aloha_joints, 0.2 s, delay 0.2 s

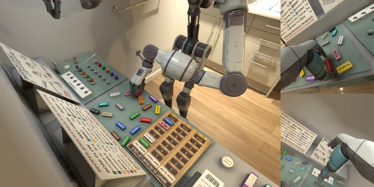R joints 90 32 -43 107 53 -113 50, 696 -121 547, 0 0 -100, 100 0 0, 119, tips 21 -13 152, 30 130 154, 6 130 155. L joints 44 32 -68 124 6 -97 78, 505 16 37, 0 0 -100, -99 -15 0, 45, tips 21 -13 153, 22 -102 155, 8 -54 93. Torso joints 545. Camera 1001 578 782, -47 -52 -71, -71 70 -4
[0.775, 0.562, -1.184, 2.162, 0.101, -1.692, 1.365, 0.37, 0.021, -0.013, 0.153, 0.022, -0.102, 0.155, 0.008, -0.054, 0.093, 1.571, 0.553, -0.749, 1.864, 0.924, -1.966, 0.873, 1.00, 0.021, -0.013, 0.152, 0.030, 0.130, 0.154, 0.006, 0.130, 0.155, 0.545]

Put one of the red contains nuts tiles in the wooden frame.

[0.779, 0.565, -1.198, 2.156, 0.098, -1.682, 1.376, 0.16, 0.021, -0.022, 0.153, 0.022, -0.095, 0.155, 0.008, -0.054, 0.092, 1.571, 0.553, -0.748, 1.864, 0.924, -1.967, 0.873, 1.00, 0.021, -0.013, 0.152, 0.030, 0.130, 0.154, 0.006, 0.130, 0.155, 0.545]
